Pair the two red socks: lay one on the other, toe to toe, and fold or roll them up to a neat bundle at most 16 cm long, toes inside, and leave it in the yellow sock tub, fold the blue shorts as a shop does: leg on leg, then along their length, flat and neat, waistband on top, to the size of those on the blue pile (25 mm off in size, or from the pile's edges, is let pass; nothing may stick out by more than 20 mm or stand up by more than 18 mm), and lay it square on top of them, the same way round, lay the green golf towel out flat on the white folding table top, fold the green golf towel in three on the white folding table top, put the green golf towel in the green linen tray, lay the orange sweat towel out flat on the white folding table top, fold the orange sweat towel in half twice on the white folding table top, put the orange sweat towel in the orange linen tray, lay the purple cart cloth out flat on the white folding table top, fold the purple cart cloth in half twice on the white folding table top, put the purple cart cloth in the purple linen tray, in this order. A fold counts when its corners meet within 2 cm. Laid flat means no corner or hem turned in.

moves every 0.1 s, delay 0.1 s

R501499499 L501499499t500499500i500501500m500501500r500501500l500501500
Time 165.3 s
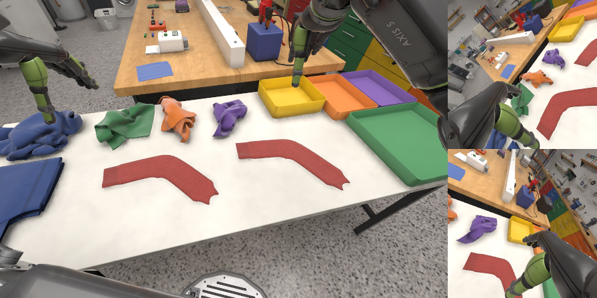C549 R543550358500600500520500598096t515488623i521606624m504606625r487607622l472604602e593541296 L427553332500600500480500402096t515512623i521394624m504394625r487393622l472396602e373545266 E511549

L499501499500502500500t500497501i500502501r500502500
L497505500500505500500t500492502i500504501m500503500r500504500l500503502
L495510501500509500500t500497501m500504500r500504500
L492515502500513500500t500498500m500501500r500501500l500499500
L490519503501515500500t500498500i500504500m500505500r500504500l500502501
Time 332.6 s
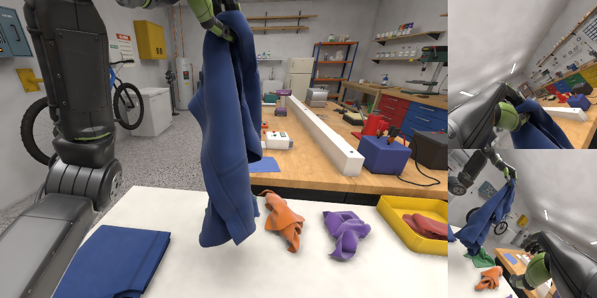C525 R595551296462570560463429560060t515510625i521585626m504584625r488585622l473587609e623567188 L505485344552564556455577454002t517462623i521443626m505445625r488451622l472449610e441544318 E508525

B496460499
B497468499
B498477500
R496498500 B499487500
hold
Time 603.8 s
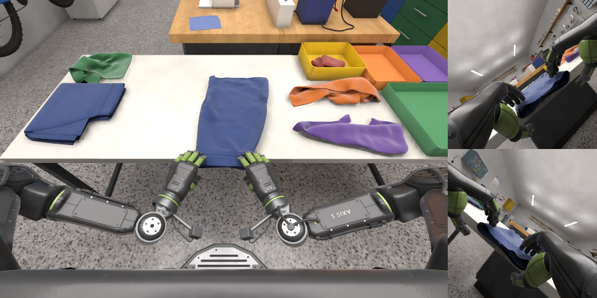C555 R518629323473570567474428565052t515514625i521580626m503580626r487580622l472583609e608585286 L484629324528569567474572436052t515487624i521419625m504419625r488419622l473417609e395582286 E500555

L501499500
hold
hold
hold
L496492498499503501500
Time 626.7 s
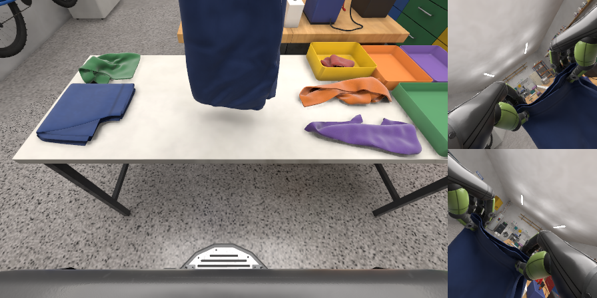C555 R518494376482571568482429568003t516538624i521556625m504555624r487551621l472553609e596506294 L484494375519571568481571432002t516460623i522443625m504444625r488449622l473446609e409510294 E500555

B501541500
B501546500
B500550500
B500553500
B501556500
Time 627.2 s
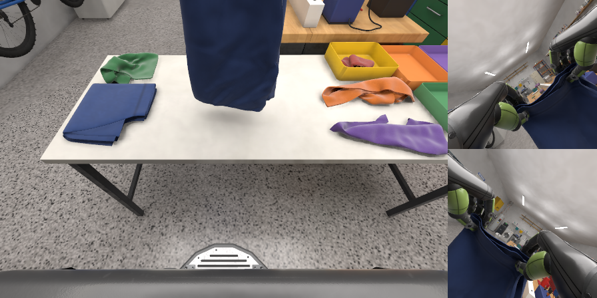C555 R518494376482571568482429568003t516538624i521556625m504555624r487551621l472553609e598507294 L484494375519571568481571432002t516460623i522443625m504444625r488449622l473446609e410509294 E500555

B501559500
B500561500
B500563501
B501565501
B501566500
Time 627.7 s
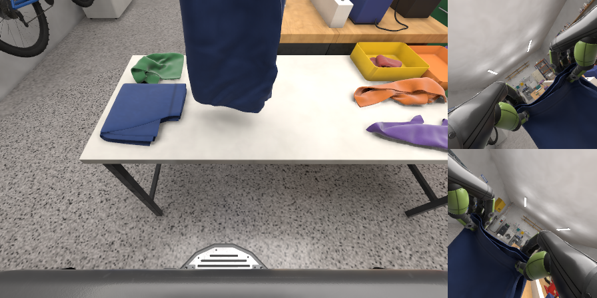C555 R518494376482571568482429568003t516538624i521556625m504555624r487551621l472553609e599507294 L484494375519571568481571432002t516460623i522443625m504444625r488449622l473446609e411509294 E500555

B501567500
B501568500
B501568500
B500567500
B500566500
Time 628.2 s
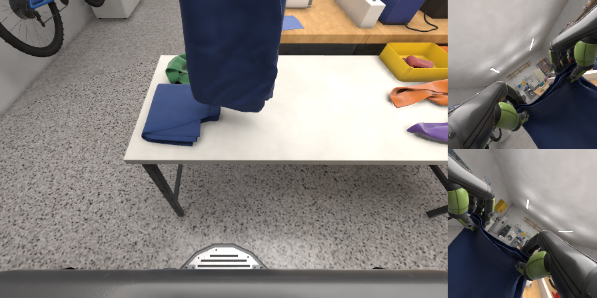C555 R518494376482571568482429568003t516538624i521556625m504555624r487551621l472553609e599507294 L484494375519571568481571432002t516460623i522443625m504444625r488449622l473446609e412509294 E500555

B501565500
B501564500
B501562500
B501559500
B500556500
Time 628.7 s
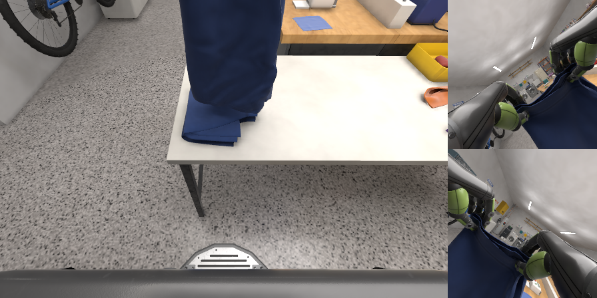C555 R518494376482571568482429568003t516538624i521556625m504555624r487551621l472553609e599507294 L484494375519571568481571432002t516460623i522443625m504444625r488449622l473446609e411509294 E500555

B500553500
B500550500
B501546501
B501542500
B500538500
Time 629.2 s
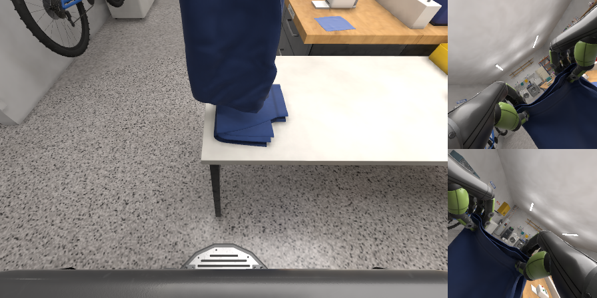C555 R518494376482571569482429568003t516538624i521556625m504555624r487551621l472553609e598507294 L484494375519571568481571432002t516460623i522443625m504444625r488449622l473446609e411509295 E500555

B500534500
B500529500
B500523500
B500519500
B500514500
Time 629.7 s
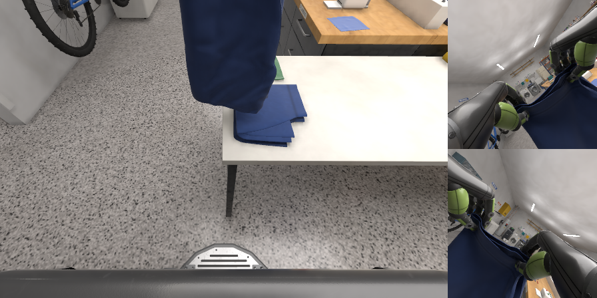C555 R518494376482571569482429568003t516538624i521556625m504555624r487551621l472553609e597507294 L485494375519571568481571432002t516460623i522443625m504444625r488449622l473446609e410509295 E500555

B500508500
B500503500
B500503497
B501507491
B501512483
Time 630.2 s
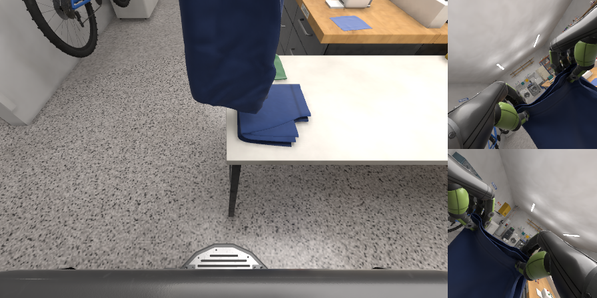C555 R518494376482571568482429568003t516538624i521556625m504555624r487551621l472553609e595507294 L484494375519571568481571432002t516460623i522443625m504444625r488449622l473446609e408509294 E500555

B500518476
B500523470
B501527464
B501531458
B501536452
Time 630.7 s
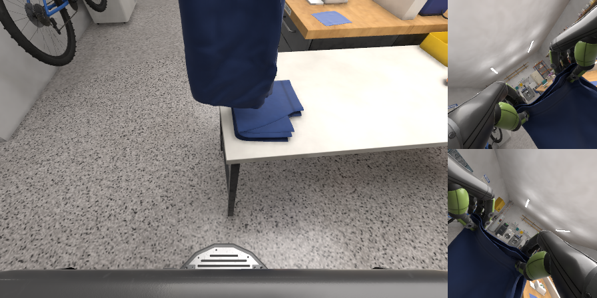C555 R518494376482571569482429568003t516538624i521556625m504555624r487551621l472553609e596506296 L484494375519571568481571432002t516460623i522443625m504444625r488449622l473446609e408510293 E500555

B502541447
B503544442
B503547437
B503551432
B503554428
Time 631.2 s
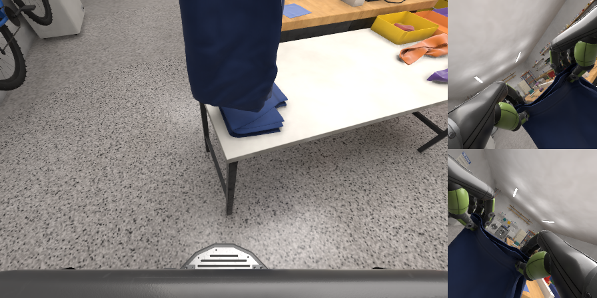C555 R518494376482571568482429568003t516538624i521556625m504555624r487551621l472553609e596507297 L484494375519571568481571432002t516460623i522443625m504444625r488449622l473446609e409510292 E500555

B504556425
B504558423
Rt501512496 B505560420
B505561418
B505562417
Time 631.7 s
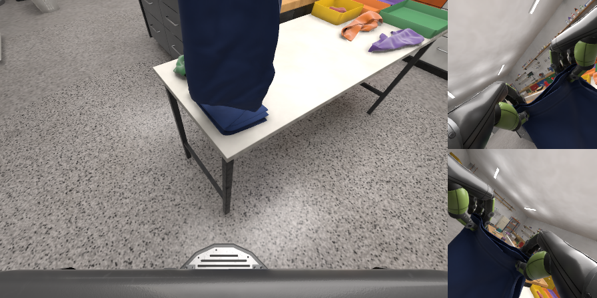C555 R518494376482571569482429568002t516538623i521556625m504555624r487551621l472553609e596507297 L484494376519571568481571432002t517460623i522443625m504444625r488449622l473446609e409510292 E500555

Rr500499500 B505563416
B505563417
B504563416
B504562418
B505560420
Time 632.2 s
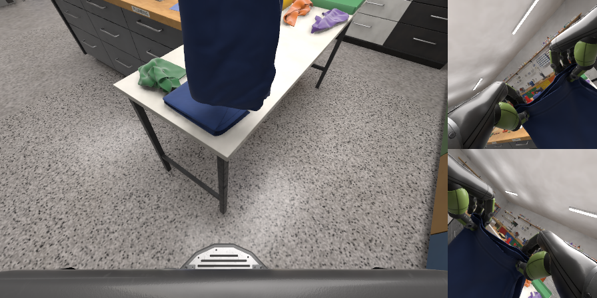C555 R518494376482571568482429568002t515538624i521556625m504555624r487550622l472553609e597507297 L484494376519571568481571432002t517460623i522443625m504444625r488449622l473446609e409510292 E500555

B505559421
B504557424
B503554428
B503551431
B503549435
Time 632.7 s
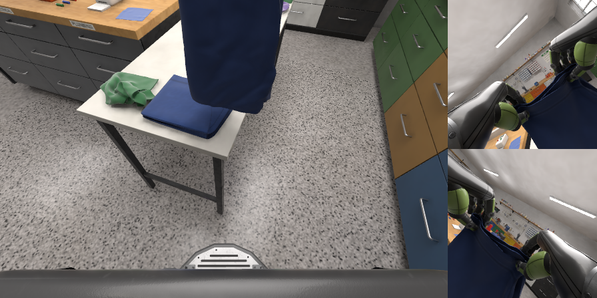C555 R518494376482571568482429568002t515538623i521556625m504555624r487550621l472553609e597507297 L484494376519571568481571432001t517460623i522443625m504444625r488449622l473446609e409510292 E500555

B503546440
B502541445
B502537450
B501533456
B501529462
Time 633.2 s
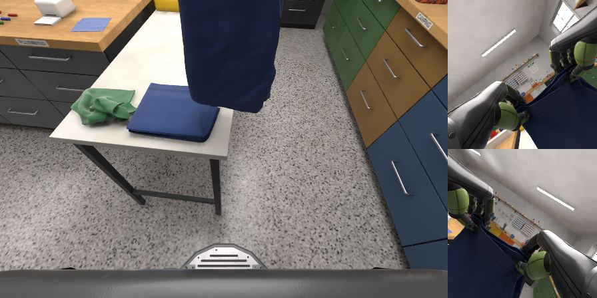C555 R518494376482571568482429568002t515538623i521556625m504555624r487550621l472553609e597507296 L484494375519571568481571432001t517460623i522443625m504444625r488449622l473446609e409510293 E500555

B501524468
B501519474
B500515480
B500510487
hold
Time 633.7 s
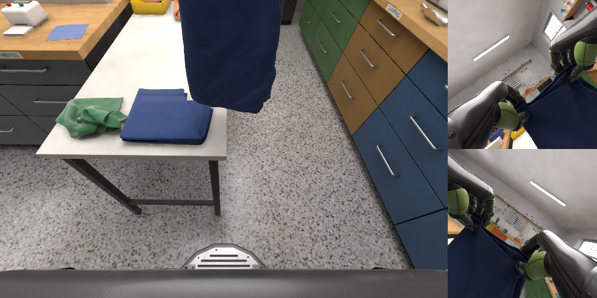C555 R518494376482571568482429568002t515539623i521556625m504555624r487550621l472553609e596507294 L484494375519571568481571432001t517460623i522443625m504444625r488449622l473446609e408509294 E500555

B502505499
B505513500
B509524500
B513534501
B517543501
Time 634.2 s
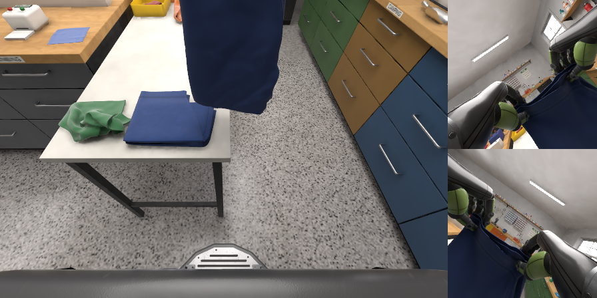C555 R518494376482570569482429568002t515539623i521556625m504555624r487550621l472553609e595507294 L484494375518571568481571432001t517460623i522443625m504444625r488449622l473446609e407510295 E500555

B520550500
B522556499
B523559500
B523559500
B523557500
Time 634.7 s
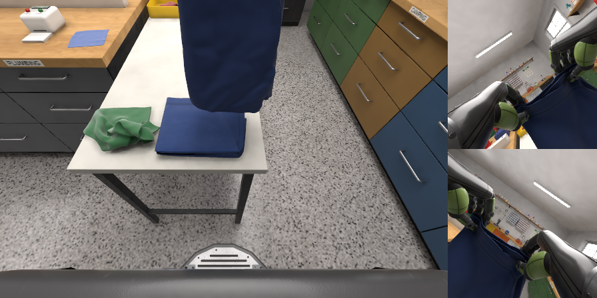C555 R518494376482571568482429568002t515539623i521556625m504555624r487550621l472553609e599507293 L484494375519571568481571432001t517460623i522443625m504444625r488449622l473446609e411509293 E500555

B522555500
B519550500
B516543500
B513534500
B510524500
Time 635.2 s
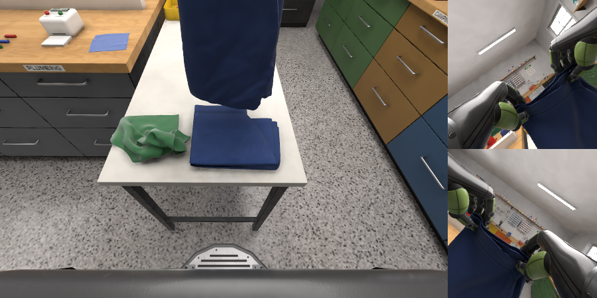C555 R518494375483571568482429568002t515539623i521556625m504555624r487550621l472553609e599506292 L484494375519571568481571432001t517460623i522443625m504444625r488449622l473446609e411509293 E500555

R505498498500500501500 B505513500
hold
hold
R502498497
hold
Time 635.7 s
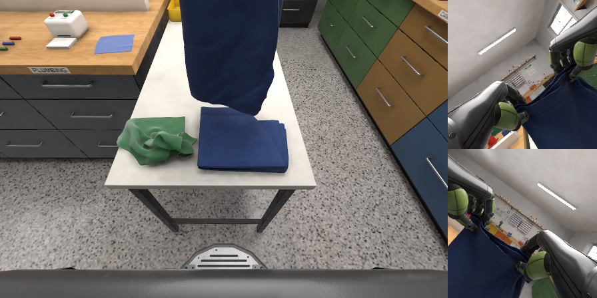C555 R519494375482571568482429568002t515539623i521556625m504555624r487550621l472553609e596507294 L485494375519571568481571432001t517460623i522443625m504444625r488449622l473446609e408509295 E500555

hold
hold
hold
hold
hold
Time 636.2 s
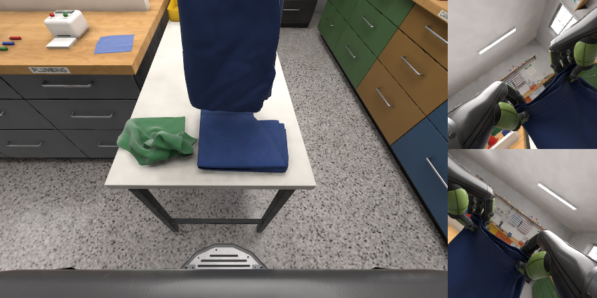C555 R518494376482571568482429569002t515538623i521556625m504555624r487550621l472553609e595507294 L484494375519571568481571432001t517460623i522443625m504444625r488449622l473446609e408509294 E500555

hold
R500499499 L500499499
hold
hold
hold
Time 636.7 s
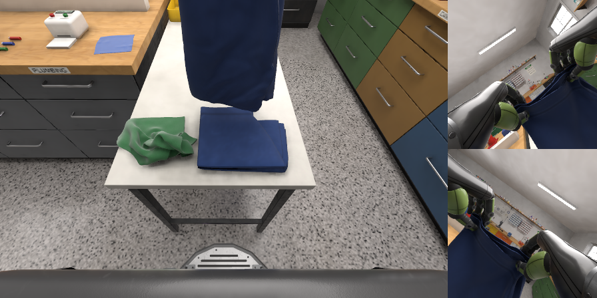C555 R518494376482571568482429569002t515538623i521556625m504555624r487550621l472553609e595507294 L484494375519571568481571432001t517460623i522443625m504444625r488449622l473446609e408509295 E500555

hold
hold
hold
hold
hold
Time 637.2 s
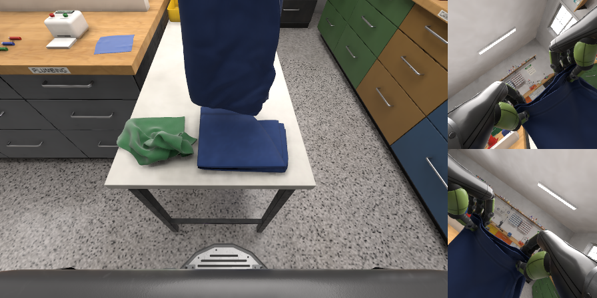C555 R518494376482571568482429569002t515538623i521556625m504555624r487550621l472553609e595507294 L484494375519571568481571432001t517460623i522443625m504444625r488449622l473446609e408510295 E500555

hold
hold
hold
hold
hold
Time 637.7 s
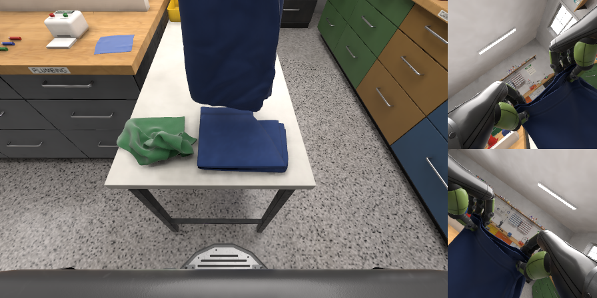C555 R518494376482571568482429569002t515539623i521556625m504555624r487550621l472553609e595507294 L484494375519571568481571432001t517460623i522443625m504444625r488449622l473446609e408510295 E500555

hold
hold
hold
hold
hold
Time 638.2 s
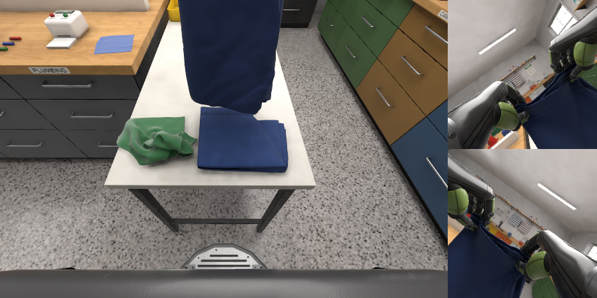C555 R518494376482571568482429569002t515538623i521556625m504555624r487550621l472553609e595507294 L484494375519571568481571432001t517460623i522443625m504444625r488449622l473446609e408510295 E500555

hold
hold
hold
hold
hold
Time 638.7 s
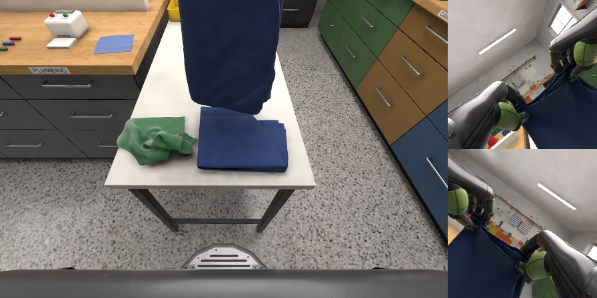C555 R518494376482571568482429569002t515538623i521556625m504555624r487550621l472553609e595507294 L484494375519571568481571432001t517460623i522443625m504444625r488449622l473446609e408510295 E500555

hold
hold
hold
hold
hold
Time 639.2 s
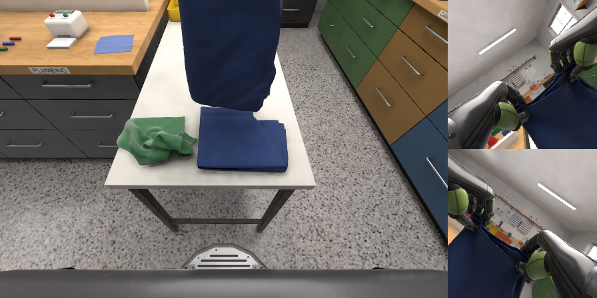C555 R518494376482571568482429569002t515539623i521556625m504555624r487550621l472553609e595507294 L484494375519571568481571432001t517460623i522443625m504444625r488449622l473446609e408510295 E500555

hold
hold
hold
hold
hold
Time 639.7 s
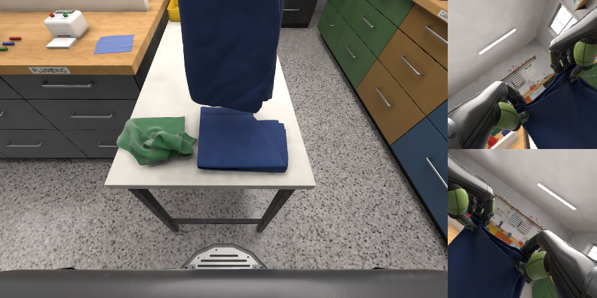C555 R518494376482571568482429569002t515538623i521556625m504555624r487550621l472553609e595507294 L484494375519571568481571432001t517460623i522443625m504444625r488449622l473446609e408510295 E500555

hold
hold
hold
hold
hold
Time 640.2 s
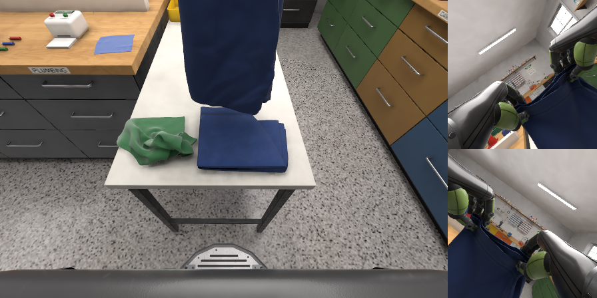C555 R518494376482571568482429569002t515538623i521556625m504555624r487550621l472553609e595507294 L484494375519571568481571432001t517460623i522443625m504444625r488449622l473446609e408510295 E500555

hold
hold
hold
hold
hold
hold
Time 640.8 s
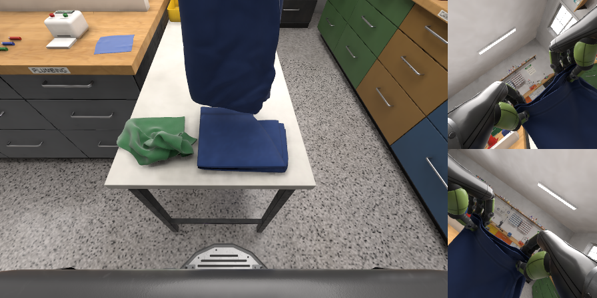C555 R518494376482571568482429569002t515539623i521556625m504555624r487550621l472553609e595507294 L484494375519571568481571432001t517460623i522443625m504444625r488449622l473446609e408510295 E500555

hold
hold
hold
hold
hold
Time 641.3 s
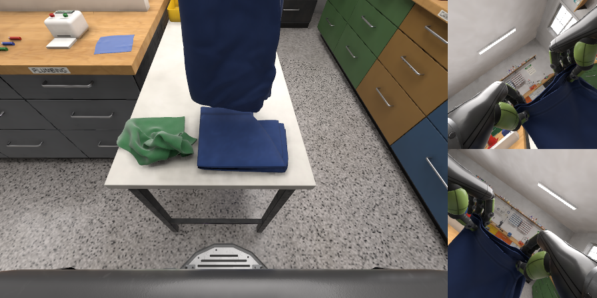C555 R518494376482571568482429569002t515539623i521556625m504555624r487550621l472553609e595507294 L484494375519571568481571432001t517460623i522443625m504444625r488449622l473446609e408510295 E500555

hold
hold
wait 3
R504498504 L504499504
R509499510 L508499511
R514501516 L513501517
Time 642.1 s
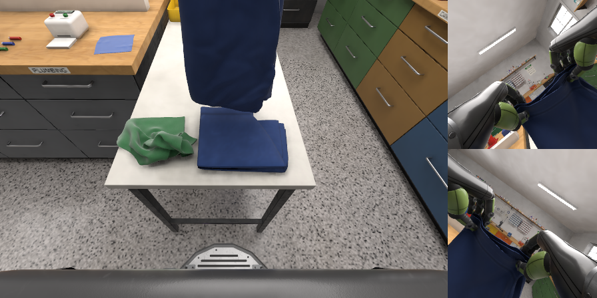C555 R519494377482571568482429568002t515538623i521556625m504555624r487550621l472553609e595507294 L485494376519571568481571432001t517460623i522443625m504444625r488449622l473446609e409509295 E500555

R516502518 L515502519500499500500
R515502517500499500500 L515502517
R514502513 L513503514
R511503508 L510504509
R507505504 L506506504
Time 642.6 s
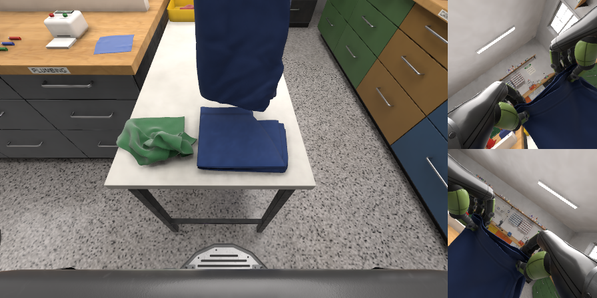C555 R526496386482571568481430569002t515538623i521556625m504555624r487550621l472553609e597511295 L492496386518571568481570431001t517460623i522443625m504444625r488449622l473446609e418510300 E500555

R503509499 L503509499
R500513494 L500513495
R499516490e510506496 L499517491e491505499
R499517487 L499518487
R499515484 L499515484
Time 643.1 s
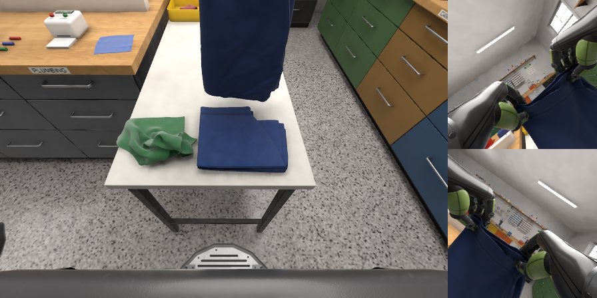C555 R528503386481571568482429568002t515539623i521556625m504555624r487550621l472553609e601514295 L494503386518571568482571432001t517460623i522443625m504444625r488449622l473446609e417512301 E500555

R499514482499499500500 L499513482499500500500
R499511481498499499500 L499511481498500500500
R499510480497499499500 L498510480497501501500
R499509480497499499500 L498510480496501501500
R498509480496499499500 L498509480496501501500
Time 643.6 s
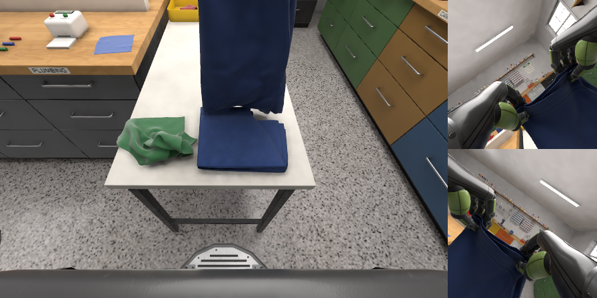C555 R528511377481572566480431570002t515539623i521556625m504555624r487550621l472553609e606517292 L494511377518572567481569430001t517460623i522443625m504444625r488449622l473446609e411515300 E500555

R498509480496499499500e506498493 L498509481497501501500e493498494
R498509481496498499500 L498509481497501501500
R498509481496498498500 L498509480495502502500
R497509481496498498500 L497508481495502502500
R497510481495499498500 L496509482495502501500
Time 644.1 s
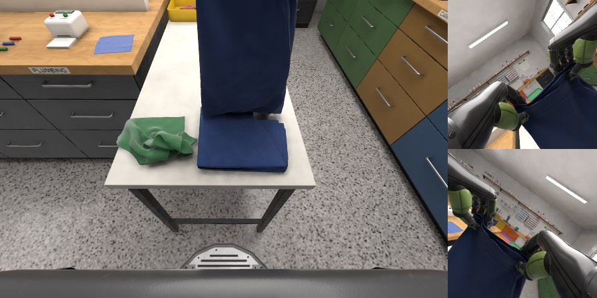C555 R527517367481577561477436574002t515539623i521556625m504555624r487550621l472553609e609517289 L493517367518577561478564426001t517460623i522443625m504444625r488449622l473446609e407514297 E500555

R497510481495499499500 L497510481495502501500
R497510482495498499500 L497510482495501502500
R498511483495498498500 L497511482495501502500
R498511483494499498500 L498512483495502502500
R498512484494499498500 L497512484494502502500
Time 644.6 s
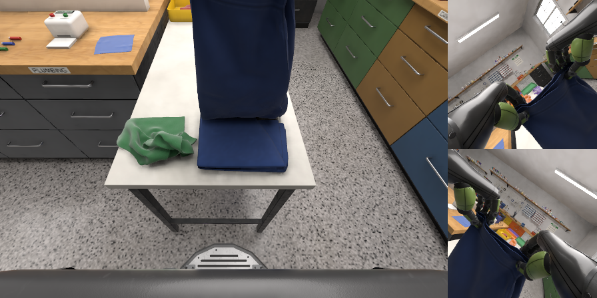C555 R526523357482583553473444578002t515539623i521556625m504555624r487550621l472553609e612517287 L492523357518583553474556421001t517460623i522443625m504444625r488449622l473446609e404515295 E500555

R498511486495498498500e502498497 L497511486495501502500
R498509488496499498500 L498509488496501502500
R499506491497499499500 L499507491497501501500
R499505494498499499500 L499504494497500501500
R499502496 L500501496
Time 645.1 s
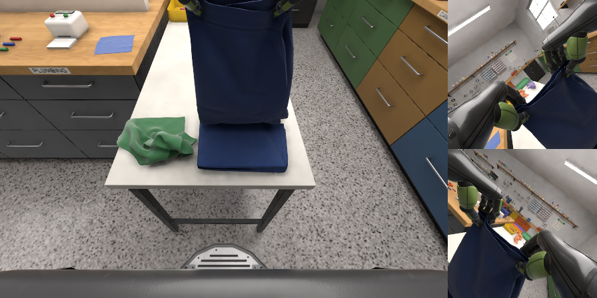C555 R525530350483588545470452582002t515539624i521556625m504555624r487550621l472553609e612517286 L491530350516587546471548418001t517460623i522443625m504444625r488449622l473446609e402516294 E500555

L500499498
hold
hold
hold
hold
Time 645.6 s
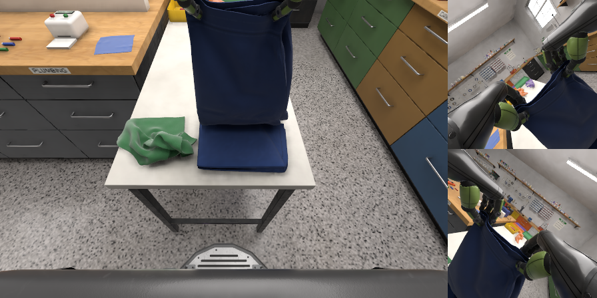C555 R525531349484588544469453583002t515539624i521556625m504555624r487550621l472553609e612517286 L491530350516588544470547417001t517460623i522443625m504444625r488449622l473446609e402516294 E500555

R499498499
hold
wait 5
R499499497499500500500 L499499497
R498499495 L498499495499501500500
R497498494499500499500 L497498493
